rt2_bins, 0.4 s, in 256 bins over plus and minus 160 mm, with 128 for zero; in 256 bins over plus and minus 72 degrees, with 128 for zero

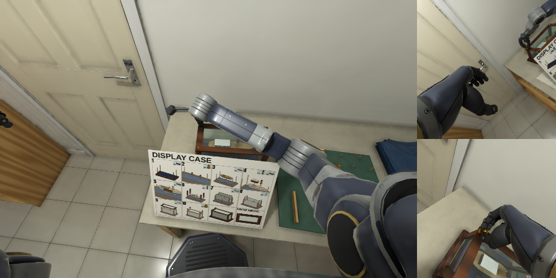R 578 -47 979, -1 0 -100, 99 -12 -1, 11, tips 13 34 123, 24 59 125, 6 62 125, -10 41 60, -21 40 55. L 376 412 1259, 18 -11 -98, -85 49 -21, 66, tips 15 -6 125, 21 -87 125, 4 -87 125, -12 -88 122, -27 -89 109. Base. Head -9 56. Camera 101 -9 1577, 55 -8 -83, -15 -99 0

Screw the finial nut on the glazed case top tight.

0 130 127 128 128 127 46 255 128 131 127 128 127 128 128 125 127 128 129 127 128 129 127 128 128 128 128 128 128 80 128 128 128 128 128 128 128 128 128 128 128 128 128 128 128 128 128 128 128 128
